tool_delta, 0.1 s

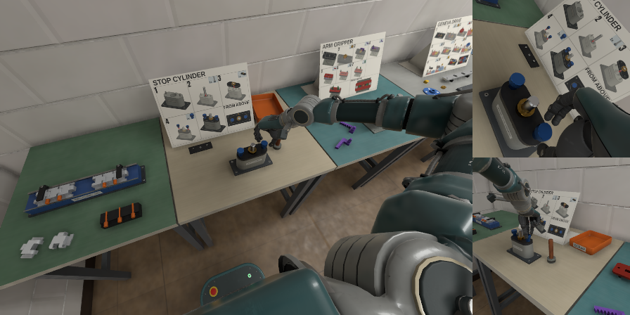R 113 543 458, 1 100 0, -79 1 61, 34, tips 14 22 124, 24 70 125, 6 71 125, -10 40 66, -21 39 60. Base. Head -20 55. Camera 671, 0 82 57, 100 0 0

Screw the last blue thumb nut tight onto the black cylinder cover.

R500501500500500473501t499499500i500500500m500500500r500500500l500500500 B500500500
